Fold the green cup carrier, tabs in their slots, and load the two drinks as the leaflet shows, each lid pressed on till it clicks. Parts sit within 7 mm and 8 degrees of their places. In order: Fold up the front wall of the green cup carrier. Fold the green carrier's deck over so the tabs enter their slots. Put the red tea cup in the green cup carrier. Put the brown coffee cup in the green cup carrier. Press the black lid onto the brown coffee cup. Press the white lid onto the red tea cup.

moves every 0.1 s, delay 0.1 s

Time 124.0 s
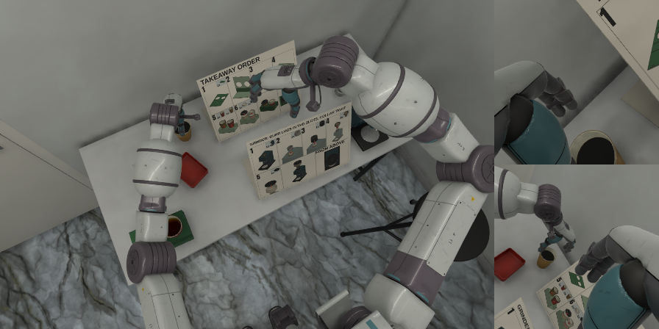C569 R524695376501600499412502547099t521498653i530618655m506618654e643682323 L438777407500600500520500402104t521504653i529380654m505379654e436742269

L499513496t500496500i500504500m500505500
L499522496t500492501i500505501m500503500
L499526497t500499500i501501500
L499528499t500499500i501500500m500501500
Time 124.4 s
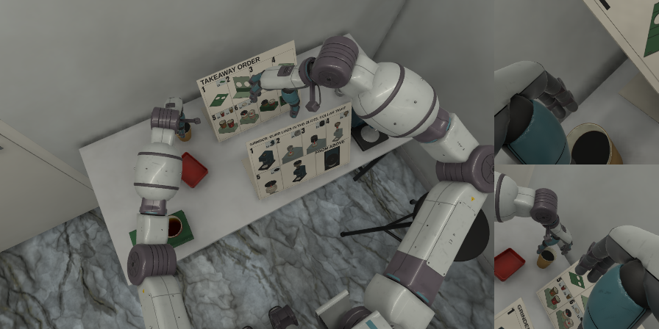C569 R524695376501600500412502547099t521498653i530618655m506618654e643682323 L438784406500600500520500402094t522499654i529385655m506383654e436747267

L499526499t500501500
L500520500
L500514500
L501506500
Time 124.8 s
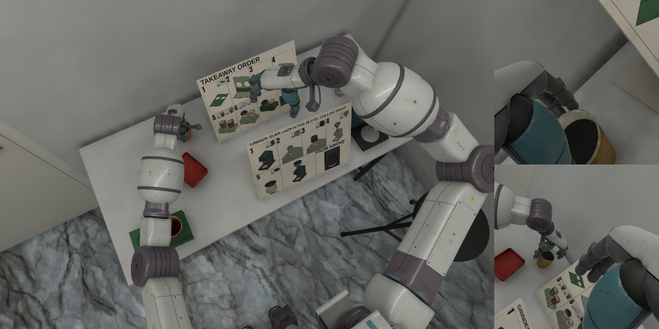C569 R524695376502600500412502547099t521498653i530618655m506618654e643682323 L438793406500600500521500402095t522500654i530384655m506384654e437750267

hold
L500500500
hold
hold
